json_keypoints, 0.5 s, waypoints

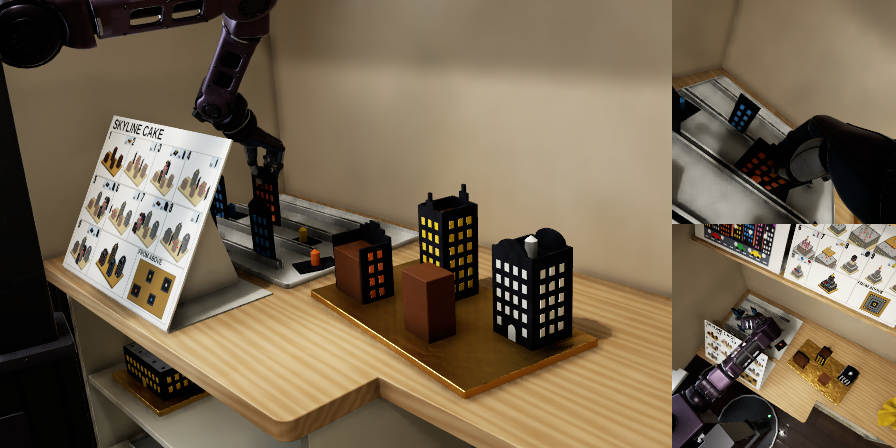R 307 -560 128, 9 2 -100, 22 -97 0, 0, tips 13 33 105, 20 46 105, 5 46 105, -8 34 50, -18 34 45. Base. Camera -1025 -70 486, 86 -41 -31, -45 -89 -8
{"arm": {"points": [296.5, -562.4, 247.4, 304.9, -550.5, 127.8, 309.4, -570.3, 127.9], "thumb": [12.7, 33.2, 104.9], "index": [19.9, 46.2, 105.3], "middle": [5.3, 45.9, 105.3], "ring": [-8.4, 34.3, 50.3], "little": [-18.2, 34.2, 45.0]}, "base": [0.0, 0.0, 0.000]}

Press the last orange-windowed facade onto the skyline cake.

{"arm": {"points": [281.5, -537.3, 344.5, 294.6, -548.5, 225.3, 298.4, -567.8, 229.2], "thumb": [13.6, 40.6, 102.3], "index": [19.2, 42.9, 104.1], "middle": [5.5, 42.8, 103.8], "ring": [-8.4, 34.1, 50.7], "little": [-17.9, 34.2, 44.7]}, "base": [0.0, 0.1, 0.000]}
